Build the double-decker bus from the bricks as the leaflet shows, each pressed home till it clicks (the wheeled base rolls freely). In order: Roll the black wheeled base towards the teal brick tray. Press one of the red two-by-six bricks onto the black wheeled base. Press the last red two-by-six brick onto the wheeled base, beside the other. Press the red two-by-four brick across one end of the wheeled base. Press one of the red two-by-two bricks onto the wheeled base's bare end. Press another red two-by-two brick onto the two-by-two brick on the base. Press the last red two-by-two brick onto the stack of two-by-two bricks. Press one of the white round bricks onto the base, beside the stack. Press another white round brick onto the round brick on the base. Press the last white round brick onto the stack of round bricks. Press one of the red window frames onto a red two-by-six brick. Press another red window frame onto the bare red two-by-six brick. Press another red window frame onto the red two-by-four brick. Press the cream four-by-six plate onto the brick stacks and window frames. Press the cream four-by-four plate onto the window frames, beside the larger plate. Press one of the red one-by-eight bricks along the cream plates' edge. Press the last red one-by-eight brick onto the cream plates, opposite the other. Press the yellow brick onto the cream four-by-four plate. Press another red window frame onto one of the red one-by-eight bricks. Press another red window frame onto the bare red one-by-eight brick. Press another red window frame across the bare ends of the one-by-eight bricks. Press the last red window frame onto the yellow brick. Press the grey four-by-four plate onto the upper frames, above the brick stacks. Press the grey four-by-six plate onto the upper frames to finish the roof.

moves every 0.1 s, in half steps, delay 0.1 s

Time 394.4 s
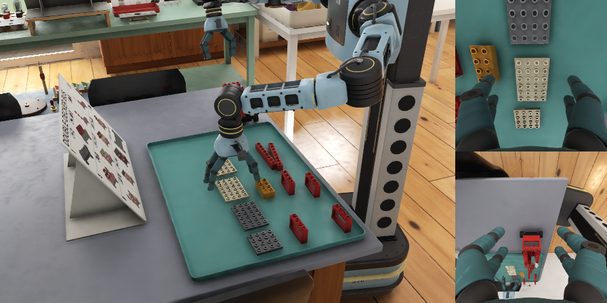C531 R491646668511594469595499530080t519452631i519548631m481548631r481452631e547608728 L500673507500600500406500467112t519565631i519435631m481435631r481565631e575602497

Lt500488500i500512500m500511500r500489500
Li500512500m500512500
Lt500489500i500511500r500489500
Lt500490499i500510499m500510499r500490499
Lt500489498i500511499m500510499r500490499
Lt500489494i500511495m500511497r500490497
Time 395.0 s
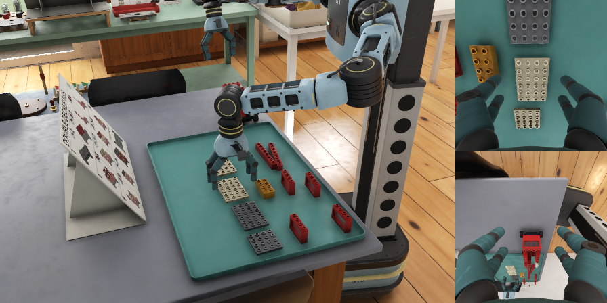C531 R491646668511594469595499530080t519452631i519548631m481548631r481452631e547608728 L500673507500600500406500467088t519552631i519448631m481447631r481553632e575602497

Lt500494496i500507497m500510492r500490492
Lt500497494i500505493m500506494r500494494
Lt500497500i500505500m500506500r500494500
Lt500492498i500513498m500512500r500488500
Lt500500499i500500498m500500498r500500498
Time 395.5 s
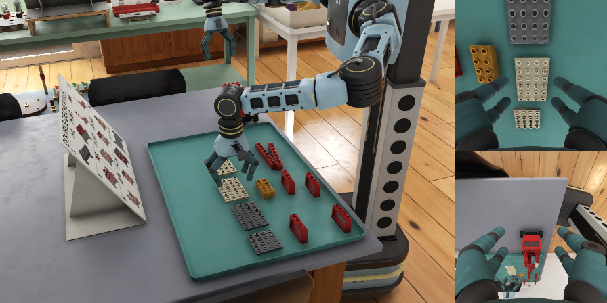C531 R491646668511594469595499530080t519452631i519548631m481548631r481452631e547608728 L500673507500600500406500467064t519540625i519460626m481460626r481540626e575602497

Li500498497
Lt500504499
hold
hold
hold
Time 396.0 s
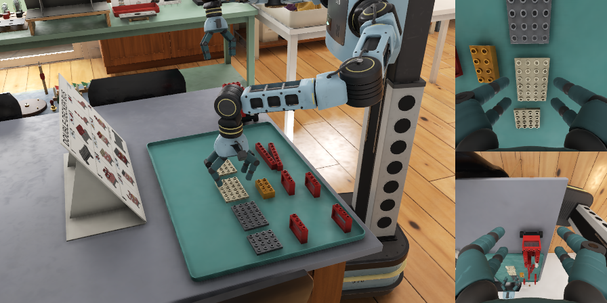C531 R491646668511594469595499530080t519452631i519548631m481548631r481452631e547608728 L500673507500600500406500467063t519540624i519460624m481460624r481540624e575602497

Lt500494493i500506493m500506493r500494493
hold
Lt500494493i500506493m500506493r500494493
Lt500494494i500506494m500506494r500494494
Lt500494495i500506495m500506495r500494495
Lt500495499i500507498m500507498r500493498
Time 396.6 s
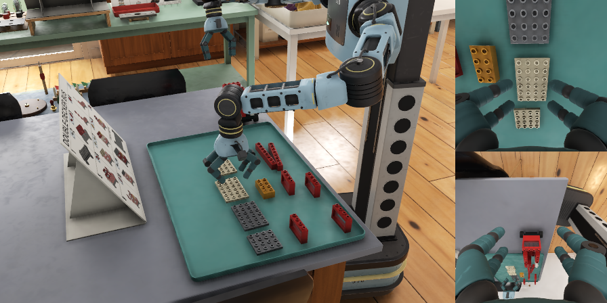C531 R491646668511594469595499530080t519452631i519548631m481548631r481452631e547608728 L500673507500600500406500467046t519531615i519468616m481468615r481532616e575602497

Lt500498499i500502498m500503498r500497498
Lt500495498i500507498m500507498r500493498
Lt500501500i500498500m500499500r500501500
Lt500497498i500505497m500505497r500495497
Lt500502500i500497500m500497500r500503500
hold
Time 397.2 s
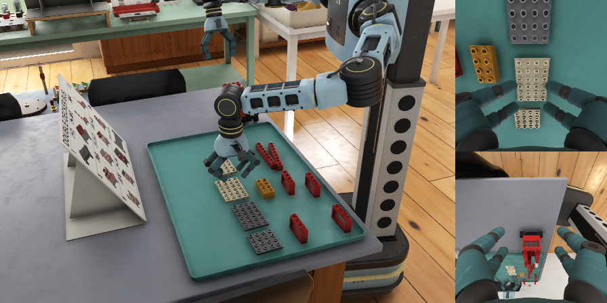C531 R491646668511594469595499530080t519452631i519548631m481548631r481452631e547608728 L500673507500600500406500467035t519526612i519475612m481475612r481525612e575602497

Li500497500
hold
Lt500501500
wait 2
L502510496502500496500t500504503i500496503m500496503r500504503
L502520490501500494500
L502530490501500492500
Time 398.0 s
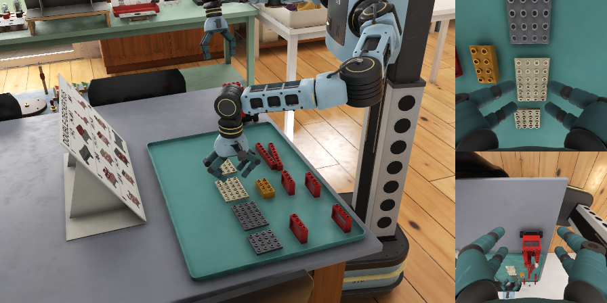C531 R491646668511594469595499530080t519452631i519548631m481548631r481452631e547608728 L500673507501600500406501467041t519529613i519472613m481471613r481529613e575603497

L501532492
L502530496
L503522497
L503514499
L502506501
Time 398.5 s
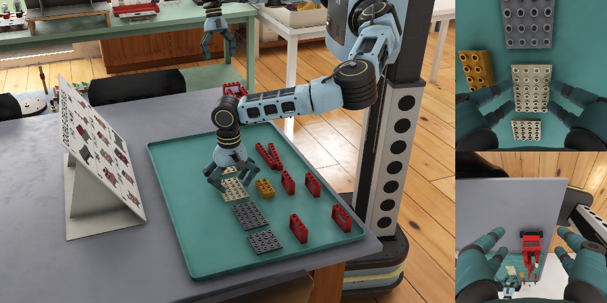C531 R491646668511594469595499530080t519452631i519548631m481548631r481452631e547608728 L500679506505600501406505467047t519532615i519469615m481468616r481532616e573605499

hold
hold
hold
L503500499500498500500
L503504499499498502500
L501506498
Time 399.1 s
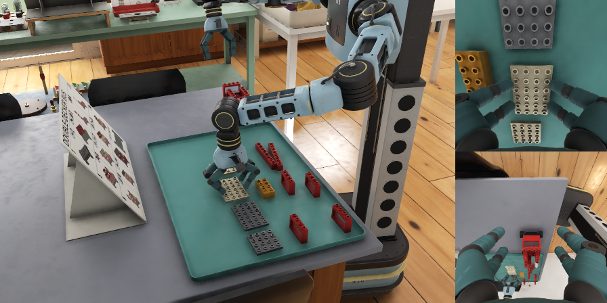C531 R491646668511594469595499530080t519452631i519548631m481548631r481452631e547608728 L500680506504600501406504467047t519532615i519469615m481468616r481532616e573605499

L501506498499498502500
L503504499
L502504501
L502504501
L502504501
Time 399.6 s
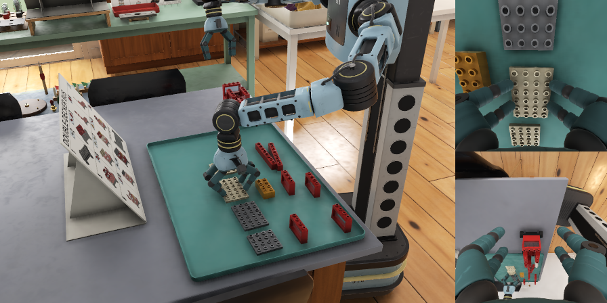C531 R491646668511594469595499530080t519452631i519548631m481548631r481452631e547608728 L501681505504600501406504466047t519532615i519469615m481468616r481532616e573606499

L502504501
hold
L503502499
L503504499
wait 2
L502498501
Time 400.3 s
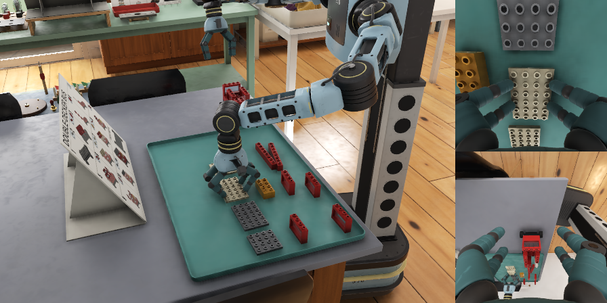C531 R491646668511594469595499530080t519452631i519548631m481548631r481452631e547608728 L500682505503600501406503466047t519532615i519469615m481468615r481532615e573606499

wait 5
L502502501500502504500
L504502502501502507500
L504504502
L504506502
hold
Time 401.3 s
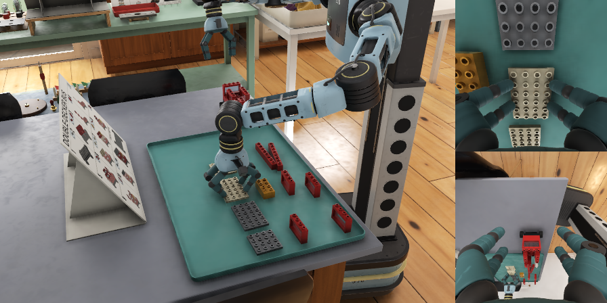C531 R491646668511594469595499530080t519452631i519548631m481548631r481452631e547608728 L501682505501600501406501466047t519532615i519469615m481468615r481532616e574606498

L503506499
Li500499501
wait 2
Lt500498499i500503499m500503499r500497499
Lt500496499i500507498m500506498r500494498
hold
Lt500496499i500506498m500506498r500494498
Lt500496498i500506498m500506498r500493498
Lt500496498i500507497m500507498r500494498
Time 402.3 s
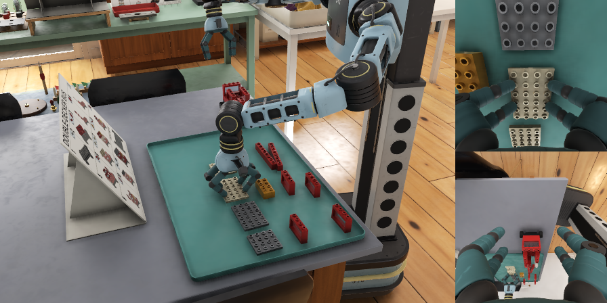C531 R491646668511594469595499530080t519452631i519548631m481548631r481452631e547608728 L501682505500600501406501466042t519529614i519471614m481471614r481529614e574606498

Lt500495498i500508497r500493498
Lm500508497r500492497
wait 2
L502502501
L504498502
L504494502
L504488502
L503486499
L503486499
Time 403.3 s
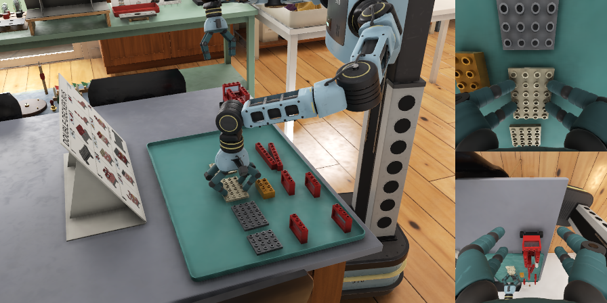C531 R491646668511594469595499530080t519452631i519548631m481548631r481452631e547608728 L501682505500600501406501466041t519529614i519471614m481471614r481529614e575605498

hold
L502494501
hold
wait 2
L502478501
L501454503
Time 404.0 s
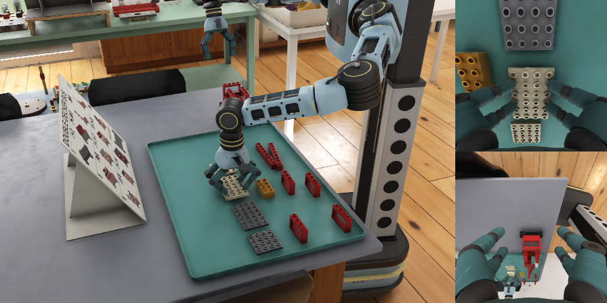C531 R491646668511594469595499530080t519452631i519548631m481548631r481452631e547608728 L501680505501600501406501466041t519529614i519471614m481471614r481529614e575605498

L501418503
L501392507
L504386526
L504396550
L508422580
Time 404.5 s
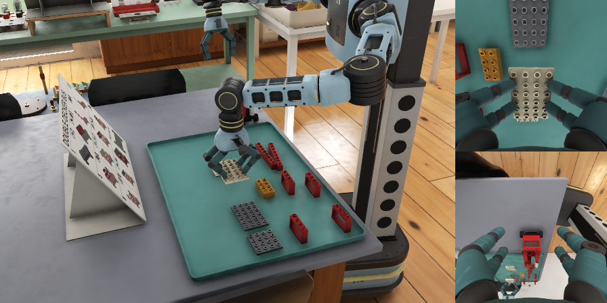C531 R491646668511594469595499530080t519452631i519548631m481548631r481452631e547608728 L501665506500600501406500466041t519529614i519471614m481471614r481529614e577600496

L509446605
L511468621501502498500
L511480630
L513488636
L514490640
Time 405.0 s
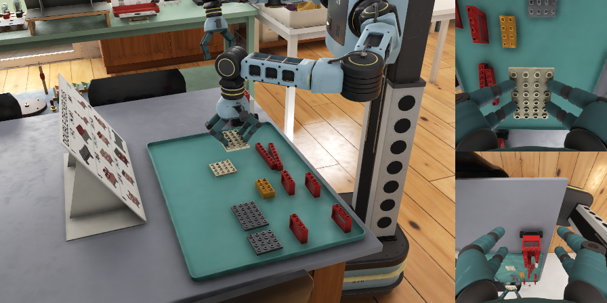C531 R491646668511594469595499530080t519452631i519548631m481548631r481452631e547608728 L502654526500600501406500467041t519529614i519471614m481471614r481529614e574599497

L514492638e444508532
L515492636
L514492634500502500500
L517492633
L516492635
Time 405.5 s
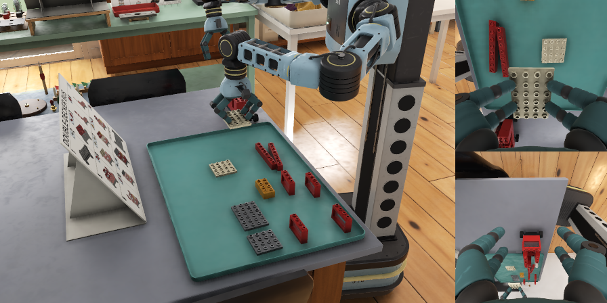C531 R491646668511594469595499530080t519452631i519548631m481548631r481452631e547608728 L504652554501600500406501467041t519529614i519471614m481471614r481529614e563601503

L518492635
L515490636
L513488636503502499500
L512486633
L512488633
